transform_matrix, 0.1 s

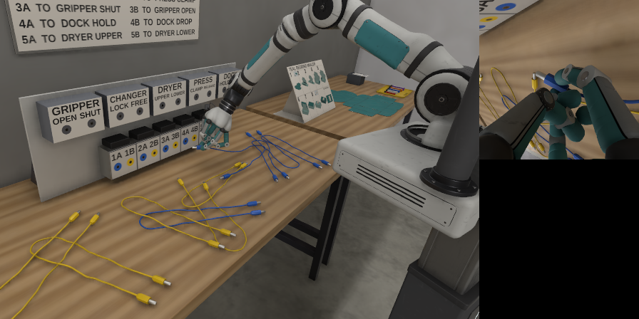R 698 242 87, 7 52 -85, -80 -47 -36, 29, tips 0 29 99, 9 -8 145, 16 22 108, -10 7 145, 14 5 118. Base. Camera -252 791 593, 71 -54 -45, -57 -82 9
matrix: 0.590 -0.804 0.075 0.698 -0.712 -0.474 0.518 0.242 -0.381 -0.359 -0.852 0.087; gripper: 0.029; thumb: 0.000 0.029 0.099; index: 0.009 -0.008 0.145; middle: 0.016 0.022 0.108; ring: -0.010 0.007 0.145; little: 0.014 0.005 0.118
base: 0.000 0.000 0.000

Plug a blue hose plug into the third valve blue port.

matrix: 0.324 -0.930 0.176 0.698 -0.841 -0.198 0.503 0.264 -0.433 -0.311 -0.846 0.093; gripper: 0.025; thumb: 0.000 0.028 0.100; index: -0.007 0.002 0.133; ring: 0.005 -0.005 0.133; little: 0.016 0.005 0.116
